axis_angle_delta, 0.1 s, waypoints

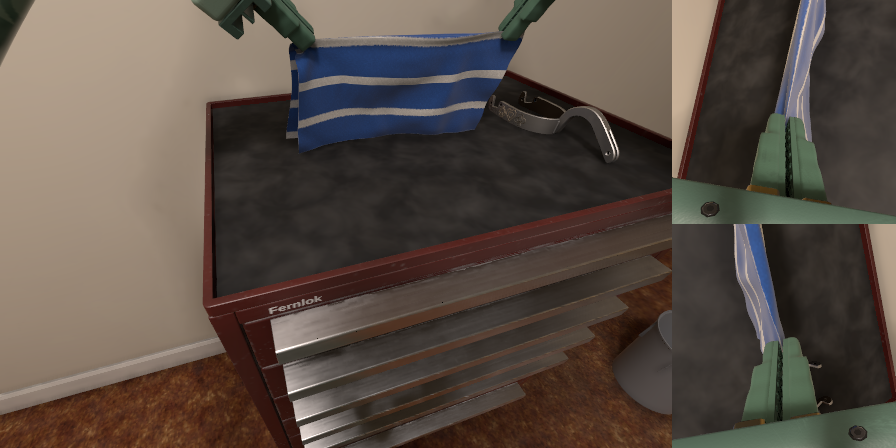R 642 -370 152, 48 11 -87, 88 -9 47, 2. L 669 -104 154, 29 -69 -66, -88 9 -47, 2. Camera 276 -24 228, 70 -22 -68, -29 -96 0

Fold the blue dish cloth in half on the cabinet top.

right position: -4.8 0.6 -3.6; rotation: 0.23 0.97 0.05 0.9; gripper: 0.0
left position: -4.9 0.6 -3.6; rotation: 0.41 0.72 -0.56 1.5; gripper: 0.1
